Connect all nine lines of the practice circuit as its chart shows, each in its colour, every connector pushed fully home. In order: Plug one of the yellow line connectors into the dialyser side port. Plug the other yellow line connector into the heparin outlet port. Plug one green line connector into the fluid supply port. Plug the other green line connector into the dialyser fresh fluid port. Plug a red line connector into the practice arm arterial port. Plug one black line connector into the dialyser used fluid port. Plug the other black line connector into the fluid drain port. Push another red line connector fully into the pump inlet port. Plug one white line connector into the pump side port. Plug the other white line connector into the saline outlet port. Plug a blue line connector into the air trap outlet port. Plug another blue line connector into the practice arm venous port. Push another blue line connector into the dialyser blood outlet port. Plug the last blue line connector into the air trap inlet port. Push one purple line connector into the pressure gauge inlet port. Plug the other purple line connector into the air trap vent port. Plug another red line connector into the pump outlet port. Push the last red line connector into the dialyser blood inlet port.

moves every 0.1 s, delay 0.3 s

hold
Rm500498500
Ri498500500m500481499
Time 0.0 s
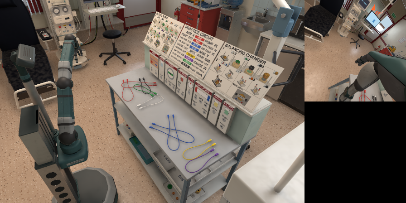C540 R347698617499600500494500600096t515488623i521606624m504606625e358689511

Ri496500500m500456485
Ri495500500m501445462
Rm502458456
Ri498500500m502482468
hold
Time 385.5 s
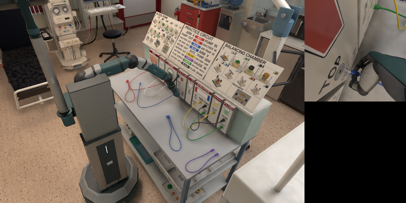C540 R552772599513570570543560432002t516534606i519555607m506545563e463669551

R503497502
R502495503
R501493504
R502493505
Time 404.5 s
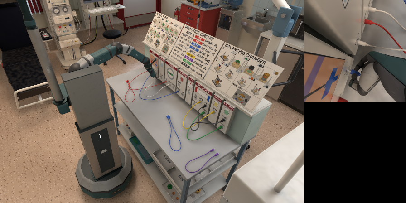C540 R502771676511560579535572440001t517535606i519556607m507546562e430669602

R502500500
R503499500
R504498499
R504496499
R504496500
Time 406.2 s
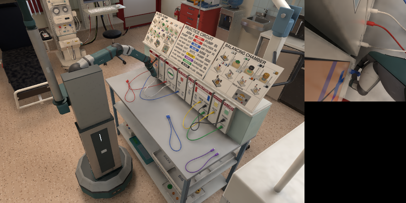C540 R504771677511561578534572439001t517535606i519557608m507546562e431672602

Rt500496500i500503500
R501498500t500494500i499507499m500500501
R498499499t500492500i499510498m500499505
Rt500495500i499509499m500499506
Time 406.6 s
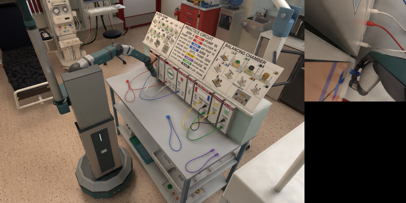C540 R504770677511561578533572439004t517534606i518559609m507546562e431671602

Ri499504500m500500506
Rt501500501i500500501m500500506
Rm500499505
Rm500499504
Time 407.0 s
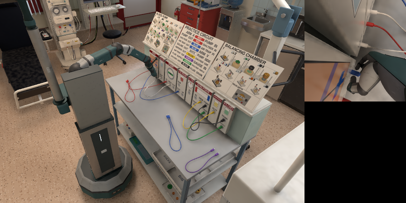C540 R504770677511561579534572439016t517526606i517569607m507544568e431671602

hold
hold
hold
R499499500
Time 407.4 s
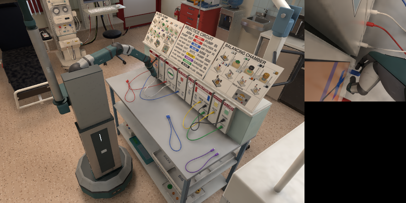C540 R504770677511561579534572439015t517526607i517568608m507544574e431671602

hold
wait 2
R497496494t498488502i498512502
R493491487t497485508i498514507
R485483482t497485508
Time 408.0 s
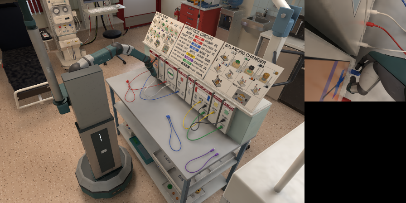C540 R504770677511561579534572439015t517526607i517568608m507544574e431670602

R478478479i499507505
R470474479500498499500
R465473479499495499500
R464475482498490497500t501500500
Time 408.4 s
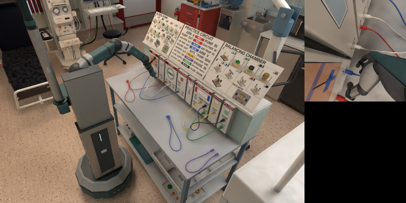C540 R497762668511561579534572440039t514510615i515583615m507544574e428657599

R465479487497486496500
R468485492496483495500
R471490496496483494500
R475493498496483494500
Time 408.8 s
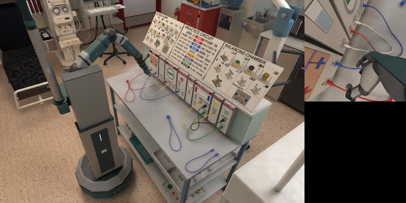C540 R481752661502563578547568444040t515509615i515584616m507544574e421639594

R477494498496483494500
R477495498496483494500
R477496499496483494500
R479496500496483494500
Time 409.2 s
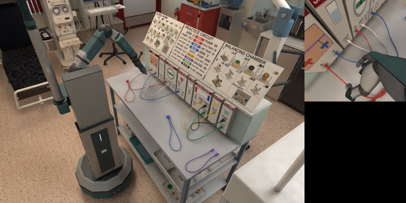C540 R472750660491567574564561453040t515509615i515584616m507544574e415632592

R481495500496483493500
R480495500496483493500
R478496500497484493500
R478496500497484493500
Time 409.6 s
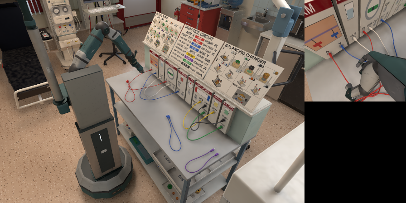C540 R463748659480572566580551468040t515509615i515584616m507544574e411628591

R478495500496483493500
R478495500496483493500
R479495501496484493500
R479495500496484493500
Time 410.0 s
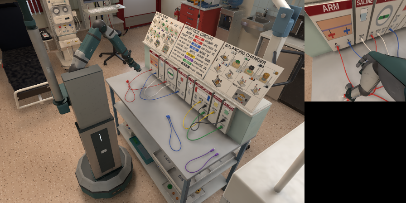C540 R453746658472578556590541487040t515509615i515584616m507544574e407624589

R479495500497484493500
R479495500497484493500
R479495501496484493500
R480496501496484493500
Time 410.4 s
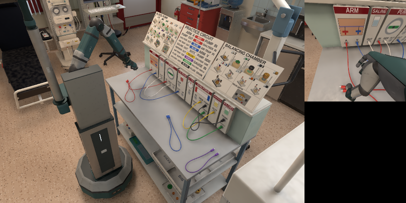C540 R445744657469584545595531508040t515509615i515584616m507544574e403621588

R482496500497486493500
R489497500499491496500
R495499500
hold
